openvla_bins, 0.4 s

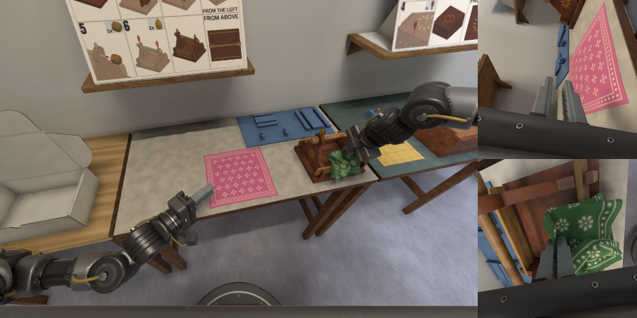R 372 -23 681, -9 29 95, 21 94 -27, 3. L -88 94 573, 65 -51 57, -7 70 71, 16. Base. Head 0 50. Camera 598, 0 -64 -77

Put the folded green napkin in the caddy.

126 129 139 146 125 131 10 128 128 128 128 128 128 36 128 128 128 128 128
